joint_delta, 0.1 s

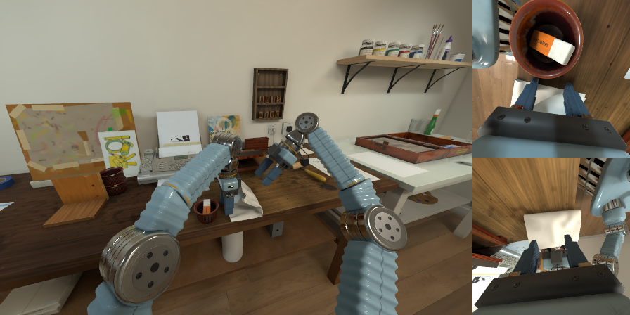R joints 48 44 105 60 -36 108 -53, 496 -255 107, 5 63 -78, -100 3 -4, 51. L joints -42 53 8 38 -22 105 -44, 496 -123 14, 0 3 -100, 100 2 0, 51. Torso joints 250. Camera 61 -28 389, 88 -26 -40, -29 -96 0

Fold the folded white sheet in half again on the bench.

R435505441440514524474500 L500502500502500499501500
